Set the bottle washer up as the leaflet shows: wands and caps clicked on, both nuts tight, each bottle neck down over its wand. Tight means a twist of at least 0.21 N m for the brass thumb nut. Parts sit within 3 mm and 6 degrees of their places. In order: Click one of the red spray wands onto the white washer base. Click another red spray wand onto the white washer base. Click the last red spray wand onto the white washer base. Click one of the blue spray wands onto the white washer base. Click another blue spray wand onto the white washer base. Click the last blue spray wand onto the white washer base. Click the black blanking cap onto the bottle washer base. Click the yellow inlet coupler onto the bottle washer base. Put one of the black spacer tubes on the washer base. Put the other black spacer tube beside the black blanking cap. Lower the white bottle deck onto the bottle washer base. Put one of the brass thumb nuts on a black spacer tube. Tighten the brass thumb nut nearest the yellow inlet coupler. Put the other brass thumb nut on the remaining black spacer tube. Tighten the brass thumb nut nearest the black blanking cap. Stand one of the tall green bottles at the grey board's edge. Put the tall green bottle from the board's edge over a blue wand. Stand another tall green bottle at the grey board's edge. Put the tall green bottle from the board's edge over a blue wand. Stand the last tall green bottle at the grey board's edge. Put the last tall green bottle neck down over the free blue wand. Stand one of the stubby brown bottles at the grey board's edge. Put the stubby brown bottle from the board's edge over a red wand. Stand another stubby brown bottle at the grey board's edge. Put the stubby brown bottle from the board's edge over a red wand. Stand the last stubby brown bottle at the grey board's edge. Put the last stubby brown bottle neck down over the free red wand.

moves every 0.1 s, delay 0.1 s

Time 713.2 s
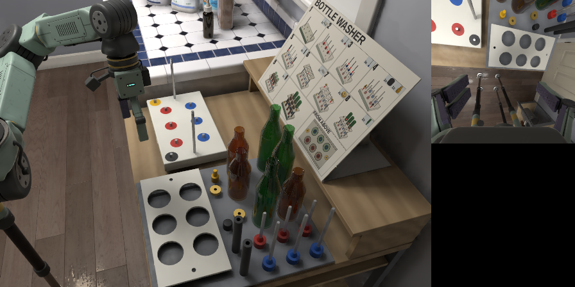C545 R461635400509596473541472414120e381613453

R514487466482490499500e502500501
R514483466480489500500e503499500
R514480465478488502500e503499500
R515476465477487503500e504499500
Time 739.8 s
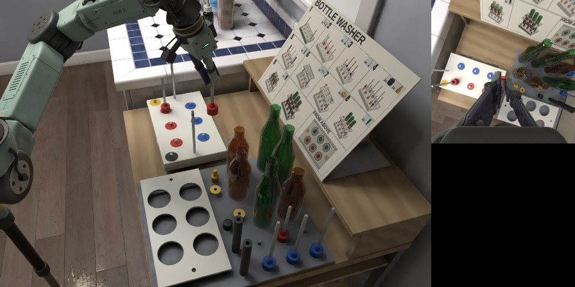C545 R498625437531593518558497419006e401607451

R453535534501499502500e442519507
R452535534e440516501
R456534533501499501500e448520498
R464533531
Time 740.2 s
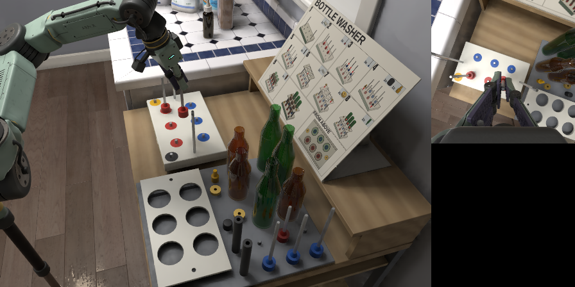C545 R477641452529594520559499419006e376616452

R476527522501500501500
R485521513
R493516506
R499512502
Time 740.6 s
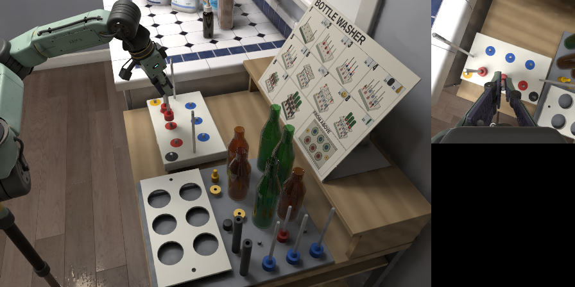C545 R469651459529594521559500419006e367624451

hold
R501501500
hold
hold
R501500500501500499500
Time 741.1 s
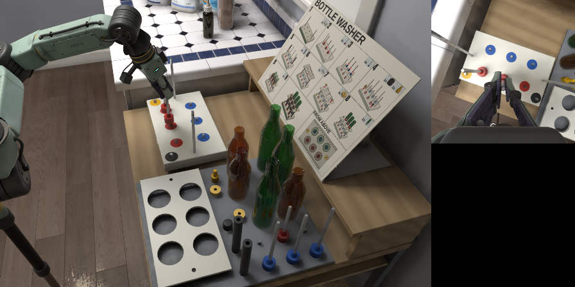C545 R470652459528594521559500419006e367625452

R502499499
R501500499
R501501500501500500500
hold
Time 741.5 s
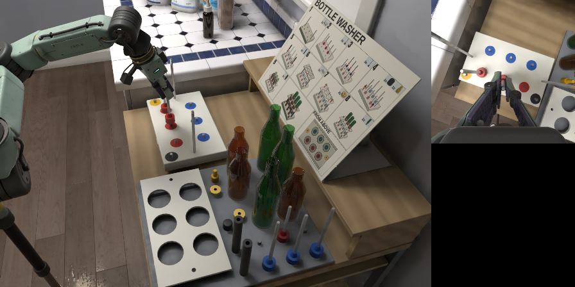C545 R470652459529593522559501419006e367625452

hold
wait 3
R500502499
R500504499
R500505500e499501500
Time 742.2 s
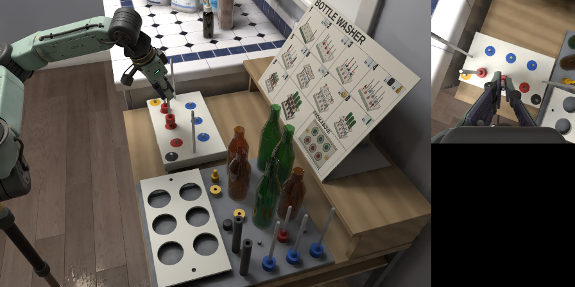C545 R470654459529593523559501419006e367626452

R500505500499500500500e499501500
R500506500e500502500
R500506500e499501499
R500505500e499500499
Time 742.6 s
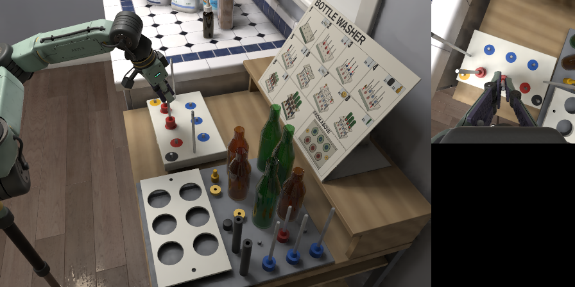C545 R470656459529593522559500419006e366626451

R500505500e500503500
R500504500
hold
hold
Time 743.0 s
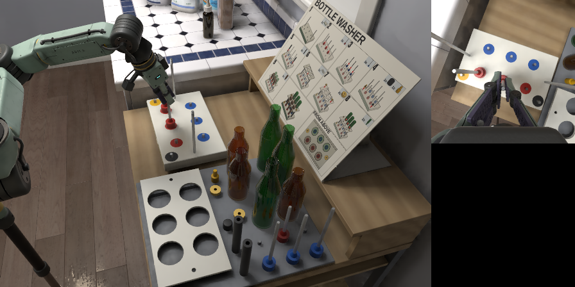C545 R470657459529593522559500419006e366627451

R501502500500500500515
hold
hold
hold
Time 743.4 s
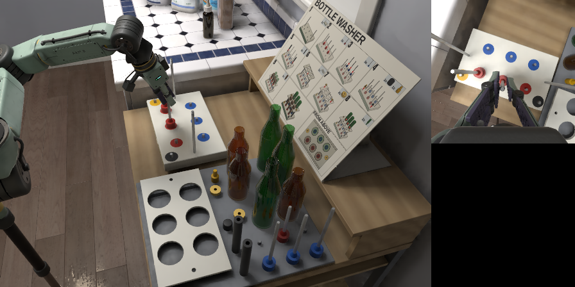C545 R471658459529593522559500419021e366628452

hold
hold
R500497500
R499486500
R500473499
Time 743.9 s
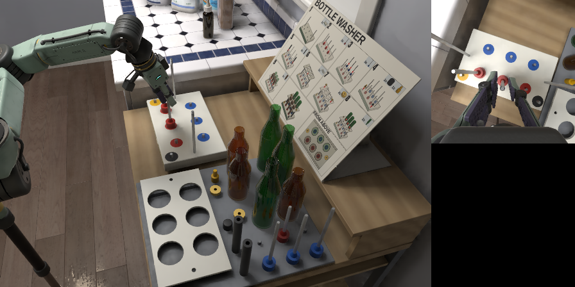C545 R470655459529593522559500420022e367626452

R504460494e511474499
R510453487
R517455479499499500500
R524464471497499500500
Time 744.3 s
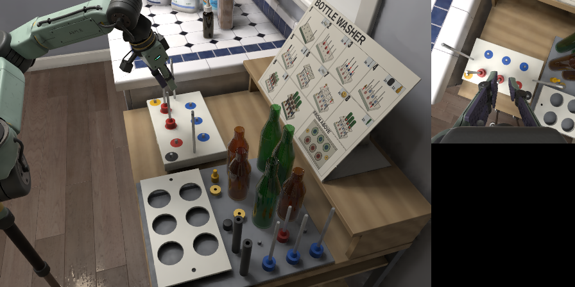C545 R475636453529593521560500420022e374614451

R532482461497500500500e538477500
R538496452497500500500e543481499
R540504447496499500500e546484497
R539506447496499500500e547487495
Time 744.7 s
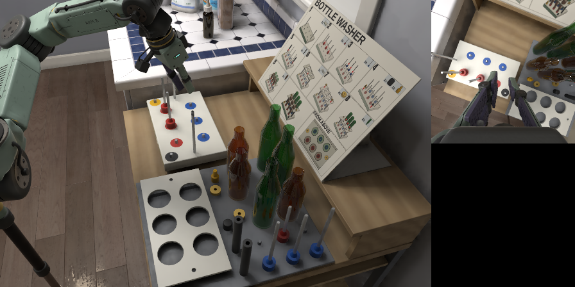C545 R493632431528595516561495421022e393606451

R536504449497499500500e547488492
R537500447497499499500e549487488
R536496447498499499500e549485483
R535494444499499500500e552485478
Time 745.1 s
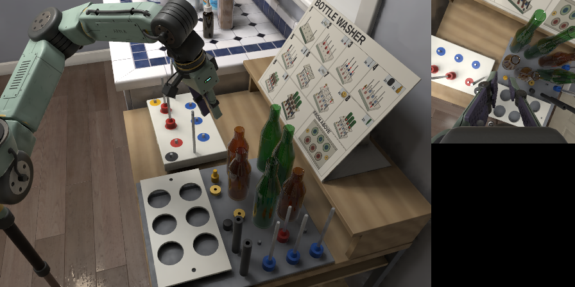C545 R507632411528595514562493422022e414599446

R532492441500497500500e558494475
R528492443502496500500
R529492441503496500500
R531492441503495500500e553490455
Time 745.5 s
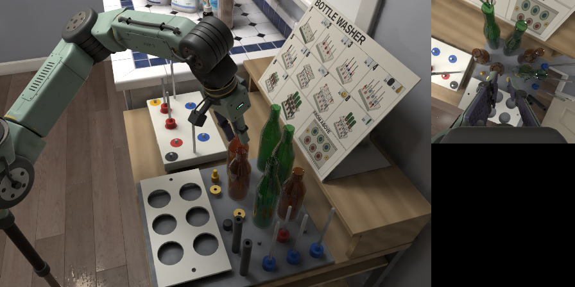C545 R523628382526595518567496426022e440594432

R532495444503495500500e552499453
R532502449503496500500
R530515460503497499500
R526527474503497499500
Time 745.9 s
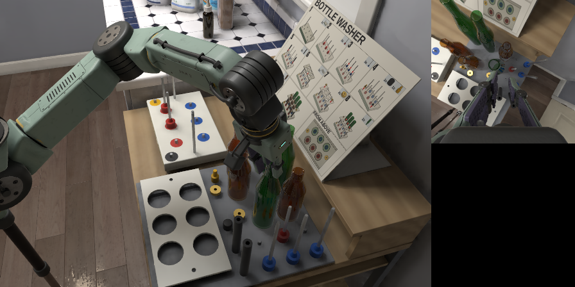C545 R535630363524594524571500430022e460595412

R523539489
R520547499e511520499
R513541505500500499500
R506526506
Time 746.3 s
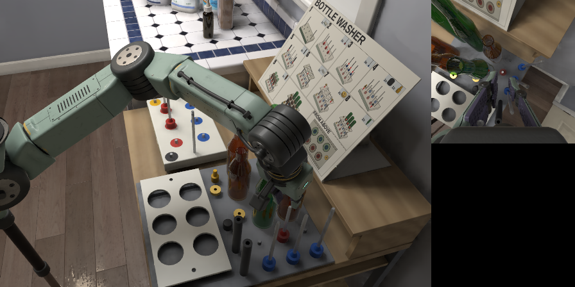C545 R543648360523594526573501431022e466602408

R503514505
hold
hold
hold
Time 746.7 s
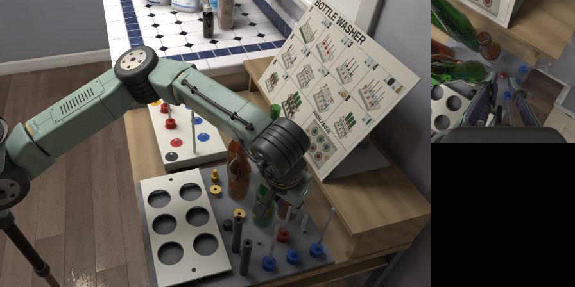C545 R544651361524594526573501431022e466604409

R500507503
R501515506
R503519507
R505519506
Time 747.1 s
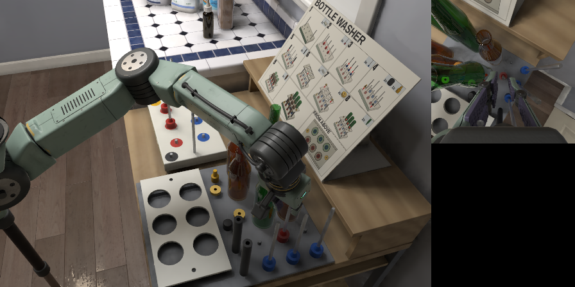C545 R545656363524594526573500431022e466607411

R505518505e500506503
R504515504
R501508502
hold
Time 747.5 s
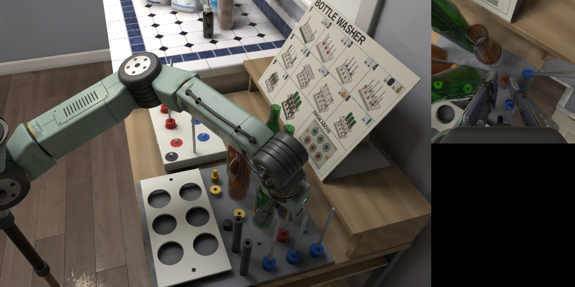C545 R546663365524594526573501431022e467610412

R500500500
hold
R500500500500500500478
hold
R500500500
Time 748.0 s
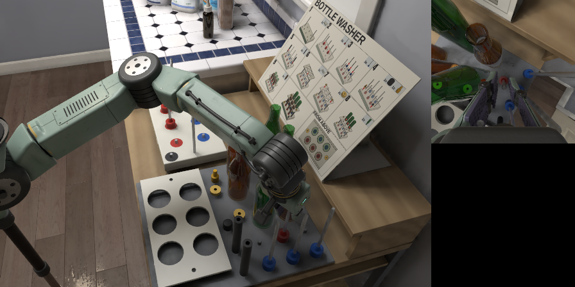C545 R546663365524594526573500431014e467610412

hold
hold
hold
hold
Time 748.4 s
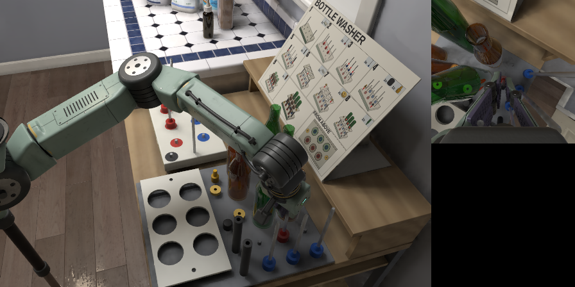C545 R546663365524594526573500431007e467610412

hold
hold
hold
R500495500
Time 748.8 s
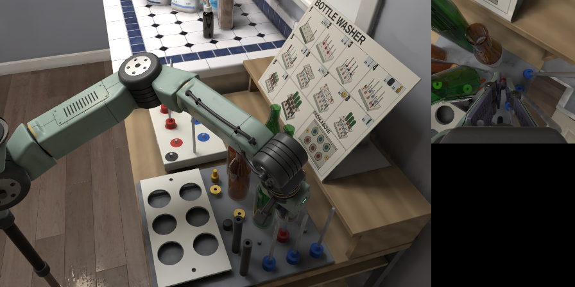C545 R546663365524594526573500431006e467610412

R500489501
R500480500
R499472499
R493459495498500499500e493481498
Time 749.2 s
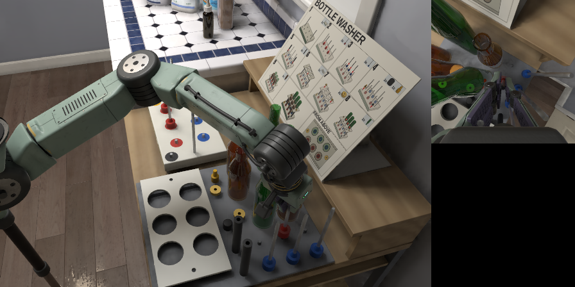C545 R546652365524594525573500431006e466607411

R486448493495500498500e487476503
R474448495494501498500e482479512
R464456500493501499500e477482520
R457467513494500500500e469487530
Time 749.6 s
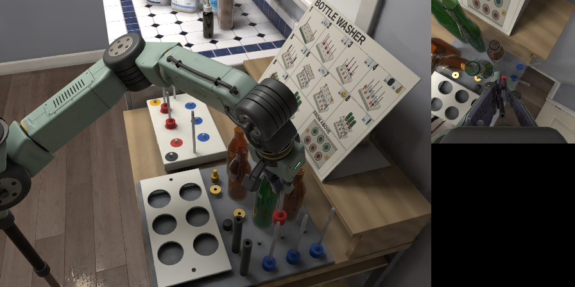C545 R535633363528595517572492431006e458597416

R454478528496500501500e464494536
R453489542499500502500e459501540
R455498549501500503500e457505539
R457501552502500504500e457508535
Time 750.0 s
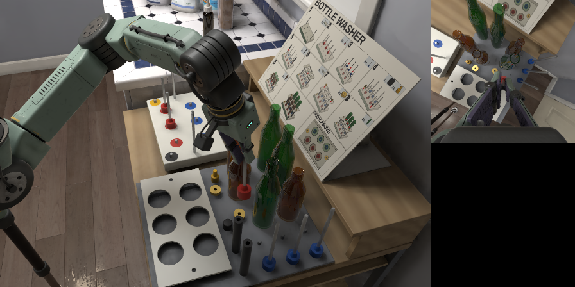C545 R515627379527595515572490431006e440597433

R460502552503499505500e457508530
R461506554503499505500e455511528
R461509555503500505500e451512526
R458512554503500504500e440504521
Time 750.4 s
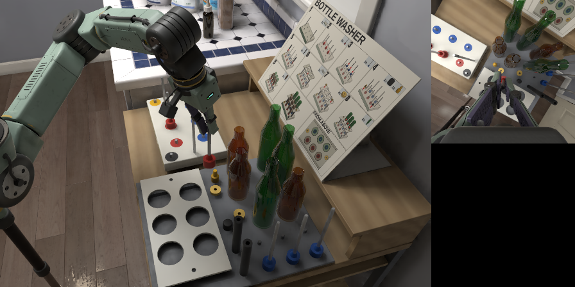C545 R497629402522596518572497431006e419601445

R459514551503499503500e439506517
R465516551503499501500e442511513
R473519553503499498500e441511508
R477521554503500497500e446517506
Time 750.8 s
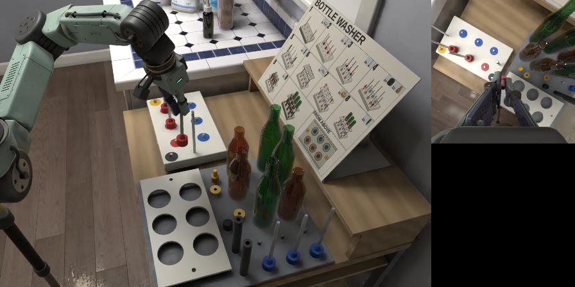C545 R480637428522595523573500431006e393605451

R480522549503500497500e456524505
R488525533502500498500e472523504
R494528518e484519503
R499522507
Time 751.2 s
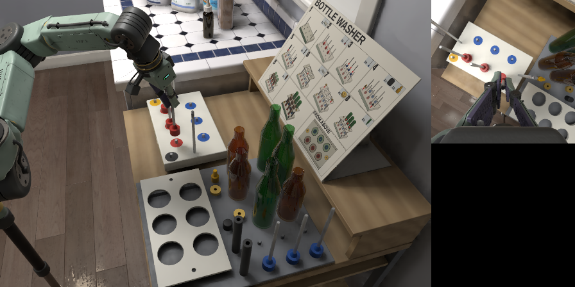C545 R476647440524594525573500431006e379615453

R501514502
R501507500
hold
hold
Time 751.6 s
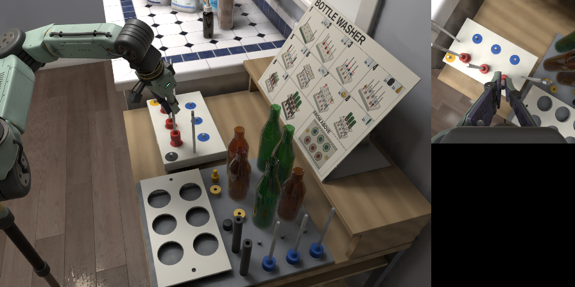C545 R476650440524594525573500431006e379617453

hold
R499500499501500499500
R499502497502500499500
R499503497503500499500
R499505499
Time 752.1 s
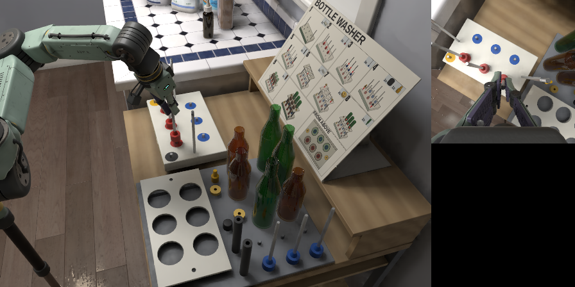C545 R476651439525592529573501431006e378617453

R499506500
R500505500
R500505500
R500506500
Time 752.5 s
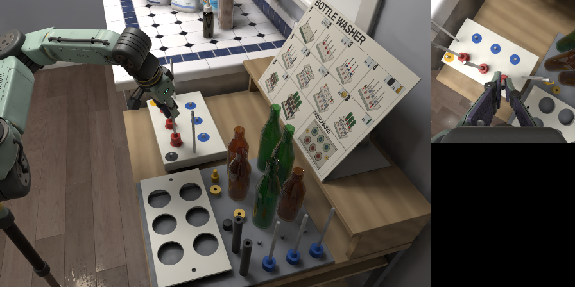C545 R476654439525592528573501431006e378618453

R500506500
R500506500
R500504500
hold
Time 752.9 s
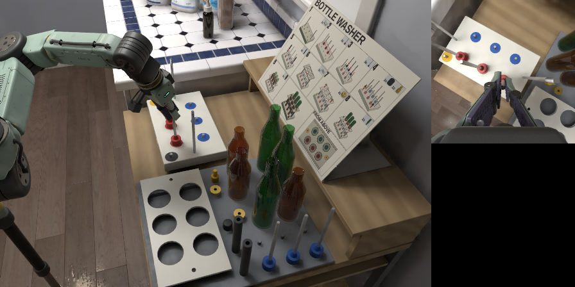C545 R476655439525592528573501431006e378619453

hold
R500500500
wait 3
R500500500
hold
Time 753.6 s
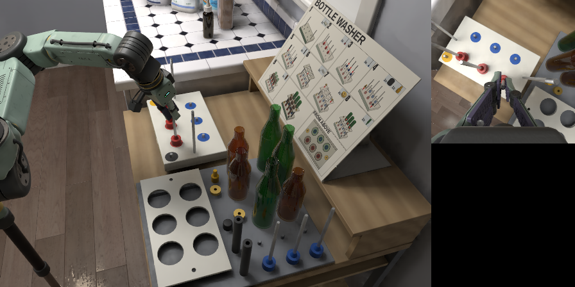C545 R476655440525593528573501431006e378619453

hold
hold
hold
R500500499500500500521
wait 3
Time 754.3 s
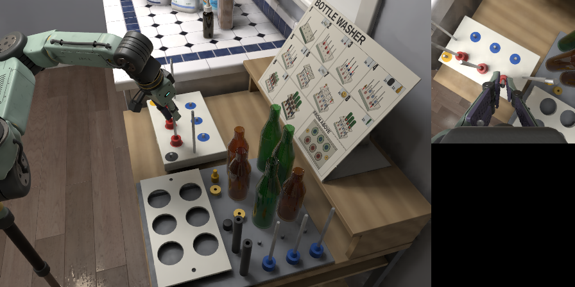C545 R476655439525593528573501431023e378619453

hold
hold
hold
hold
R499493500
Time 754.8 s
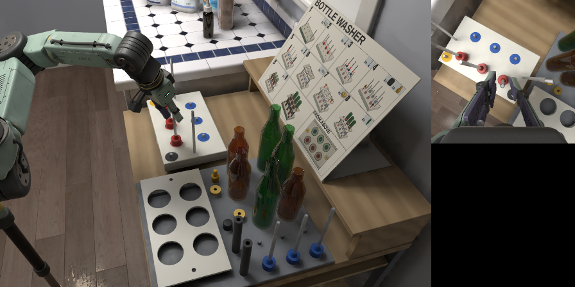C545 R476655439525593528573501431028e378619453

R499481499
R502470494
R506461488499501500500e513478497
R510463478497502501500e520475496
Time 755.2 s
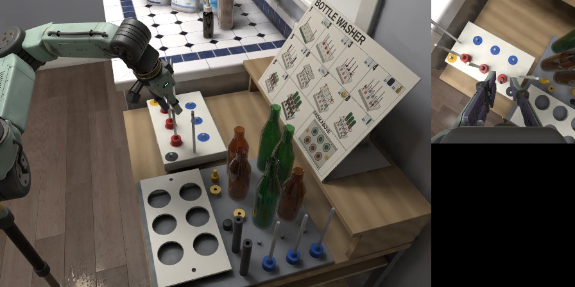C545 R477643437526593527572501431028e381613452

R515473467496503501500e528478496
R520484457496504500500e533484497
R524493451496504500500e538486496
R526498449496504500500e542486493
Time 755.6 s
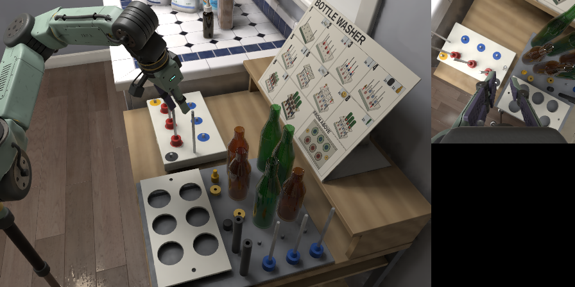C545 R487635416526595520568497427028e395605451

R527502449496504500500e544489491
R527502451497504500500e544489488
R529498452497504500500e545487484
R530495454498503501500e545486480
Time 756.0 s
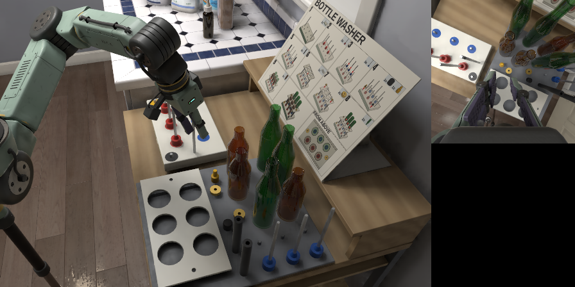C545 R498635397526595515564494424028e416599445

R529494456499502501500e546489477
R527494455500502500500e551500476
R526493453500502501500e550501473
R525494452500502501500e543493467
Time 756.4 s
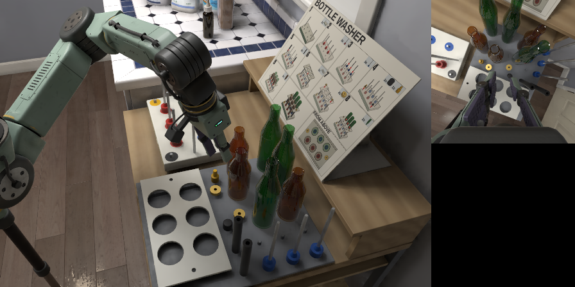C545 R512631374524596513562496422028e438596434

R524496452501501501500e538490464
R525499455501501501500e535492462
R528503454501501501500e535495459
R527508457502501500500e532500460
